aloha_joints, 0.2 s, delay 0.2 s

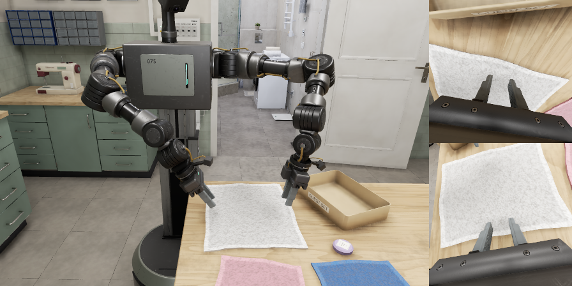R joints 87 -10 -119 66 -27 16 -97, 532 187 60, -4 57 -82, 100 7 0, 35. L joints 97 56 -124 88 -55 14 37, 511 444 56, 1 -21 -98, 100 8 0, 35. Torso joints 805. Camera 1392 206 632, -92 -1 -39, -1 100 1
[1.694, 0.986, -2.158, 1.543, -0.964, 0.249, 0.654, 0.31, 1.517, -0.178, -2.082, 1.147, -0.476, 0.275, -1.701, 0.32, 0.805]

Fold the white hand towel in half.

[1.597, 0.973, -2.123, 1.491, -0.922, 0.226, 0.623, 0.31, 1.451, -0.203, -2.118, 1.068, -0.442, 0.284, -1.748, 0.32, 0.806]
